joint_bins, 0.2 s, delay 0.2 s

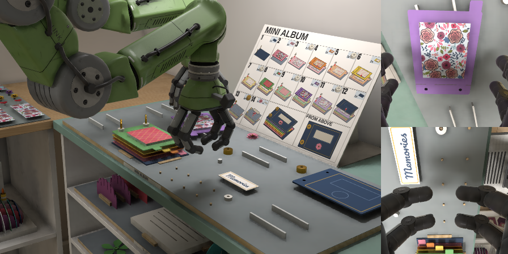R joints -11 -31 50 88 129 137 -40, 382 -137 889, 0 1 -100, -100 1 0, 24, tips 18 -20 131, 18 20 130, -18 19 130, -18 -19 131. L joints -5 16 40 40 40 -118 28, 592 155 889, 0 0 -100, -96 28 0, 122, tips 18 69 147, 18 -69 146, -18 -69 147, -18 69 147. Torso joints 788. Base. Camera -225 -936 1277, 55 77 -32, 81 -58 1

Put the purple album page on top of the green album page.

139 131 122 126 135 118 124 48 128 128 128 128 128 128 128 128 128 128 128 128 128 128 128 128 128 128 128 246 128 128 128 128 128 128 128 128 128 128 128 128 128 128 128 128
